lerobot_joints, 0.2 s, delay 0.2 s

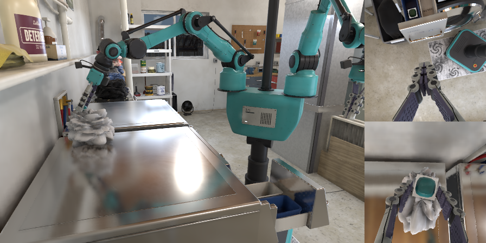R joints 23 60 110 -18 65 38, 757 -569 1168, 27 -42 -87, -84 -54 0, 56. L joints 31 20 135 15 86 -77, 467 366 1182, 18 -18 -97, -71 -71 0, 0. Torso joints 380. Camera 1401 271 1385, -83 -48 -28, -50 87 0
{"right_j1.pos": 23.4, "right_j2.pos": 59.8, "right_j3.pos": 110.3, "right_j4.pos": -17.8, "right_j5.pos": 65.2, "right_j6.pos": 37.8, "right_grip.pos": 49, "left_j1.pos": 31.3, "left_j2.pos": 19.8, "left_j3.pos": 134.8, "left_j4.pos": 14.7, "left_j5.pos": 86.3, "left_j6.pos": -76.9, "left_grip.pos": 0, "t1.pos": 380.0}

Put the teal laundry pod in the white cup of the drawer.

{"right_j1.pos": 23.4, "right_j2.pos": 59.9, "right_j3.pos": 110.3, "right_j4.pos": -17.8, "right_j5.pos": 65.3, "right_j6.pos": 37.7, "right_grip.pos": 45, "left_j1.pos": 31.3, "left_j2.pos": 19.8, "left_j3.pos": 134.8, "left_j4.pos": 14.7, "left_j5.pos": 86.3, "left_j6.pos": -76.9, "left_grip.pos": 0, "t1.pos": 380.0}
